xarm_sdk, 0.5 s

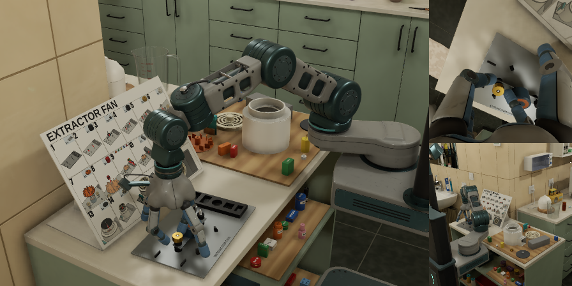R 403 522 53, -2 0 -100, -21 -98 0, 27, tips 0 -24 158, 99 0 155, 0 22 157, -99 0 155. Base. Camera -178 1286 797, 46 -75 -47, -86 -52 -1
arm.set_servo_cartesian([403.1, 521.8, 52.6, 180.0, 1.0, -12.3])
arm.set_gripper_position(141)
arm.move_thumb(0.0, -23.5, 157.5)
arm.move_index(98.9, 0.0, 155.1)
arm.move_middle(0.0, 22.1, 156.9)
arm.move_ring(-99.0, 0.0, 154.7)
base.move(0.0, 0.0, 0.0)

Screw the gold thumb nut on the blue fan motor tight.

arm.set_servo_cartesian([399.9, 523.7, 51.4, 179.5, 0.9, -12.5])
arm.set_gripper_position(110)
arm.move_thumb(0.0, -16.2, 157.6)
arm.move_index(123.9, 0.0, 138.1)
arm.move_middle(0.0, 23.0, 157.4)
arm.move_ring(-124.0, 0.0, 137.7)
base.move(-0.3, 0.0, 0.1)
